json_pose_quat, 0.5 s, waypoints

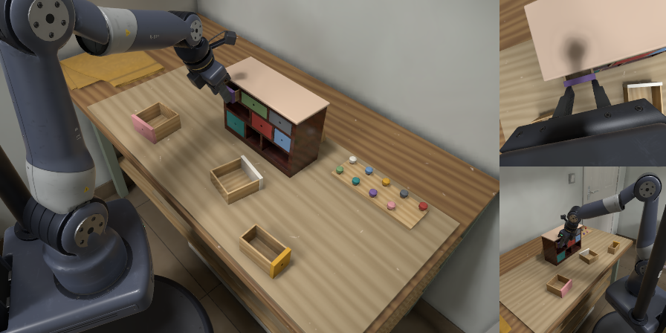R 443 276 174, 39 16 -91, 37 -93 0, 36. Base. Camera 225 -510 747, 25 65 -72, 94 -35 1
{"arm": {"position": [0.443, 0.276, 0.174], "rotation": [0.042, -0.959, -0.182, -0.211], "gripper": 0.036}, "base": [0.000, 0.000, 0.000]}

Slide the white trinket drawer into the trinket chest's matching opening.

{"arm": {"position": [0.461, 0.284, 0.174], "rotation": [0.042, -0.959, -0.183, -0.212]}}
